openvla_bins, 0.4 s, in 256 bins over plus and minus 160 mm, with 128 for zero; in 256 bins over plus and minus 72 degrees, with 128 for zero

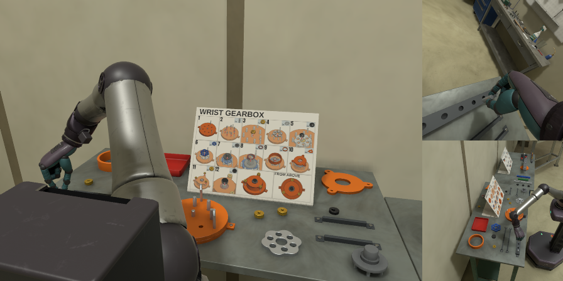R -442 137 967, 1 93 37, -90 18 -41, 0, tips 15 35 124, 16 56 126, 7 44 67, -10 40 59, -21 41 53. Base. Camera 586, -1 -93 -36

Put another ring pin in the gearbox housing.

200 115 109 127 125 126 0 128 128 128 128 128 128 128 129 126 128 129 127 128 129 126 128 128 128
